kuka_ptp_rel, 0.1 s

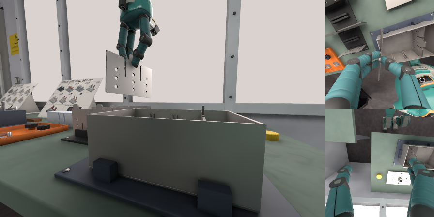R joints 5 134 68 109 -38 104 152, 318 -215 295, 0 0 -100, 0 100 0, 126, tips 0 -75 146, 12 74 147, -12 74 147. L joints 149 66 -92 103 -55 98 -50, 438 141 210, -6 7 -100, -46 -89 -3, 0, tips 0 8 144, 12 -6 146, -12 -6 146. Torso joints 378. Base. Head 11 4. Camera 185 18 116, 98 19 -8, 19 -98 0

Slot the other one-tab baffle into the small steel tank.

R: PTP_REL {A1 0.09, A2 0.03, A3 0.05, A4 -0.11, A5 0.04, A6 0.12, A7 0.01}
L: PTP_REL {A1 1.44, A2 -0.82, A3 -0.83, A4 1.10, A5 1.37, A6 -1.06, A7 5.59}
